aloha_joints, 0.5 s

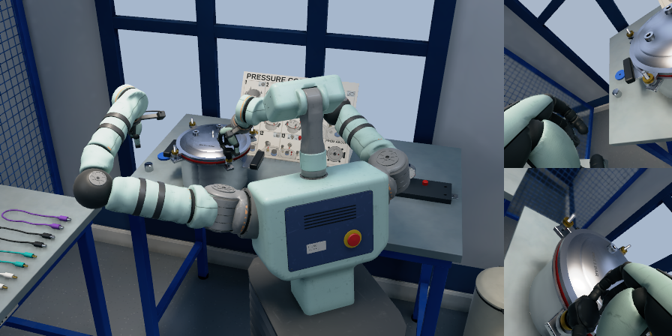R joints 108 26 -62 102 102 -113 114, 461 105 1033, -1 0 -100, 95 32 -1, 18, tips 13 17 91, 14 60 92, 5 36 55. L joints 89 111 -51 115 124 -88 59, 464 377 1116, 0 0 -100, -100 0 0, 18, tips 14 -18 91, 14 -60 92, 5 -37 63. Torso joints 179. Base. Camera -1033 530 1924, 81 -27 -52, -32 -95 -1
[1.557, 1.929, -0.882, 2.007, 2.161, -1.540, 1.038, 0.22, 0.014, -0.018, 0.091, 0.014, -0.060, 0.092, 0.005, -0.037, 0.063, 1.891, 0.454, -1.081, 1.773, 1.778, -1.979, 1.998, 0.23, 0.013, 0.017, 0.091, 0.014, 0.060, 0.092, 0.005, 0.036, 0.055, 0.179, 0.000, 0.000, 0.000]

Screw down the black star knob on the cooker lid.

[1.561, 1.922, -0.879, 2.007, 2.161, -1.549, 1.046, 0.22, 0.013, -0.018, 0.091, 0.014, -0.060, 0.092, 0.005, -0.036, 0.062, 2.277, 0.324, -1.466, 1.519, 2.248, -2.146, 2.842, 0.26, 0.013, 0.015, 0.091, 0.014, 0.061, 0.092, 0.005, 0.036, 0.055, 0.178, 0.000, 0.000, 0.000]
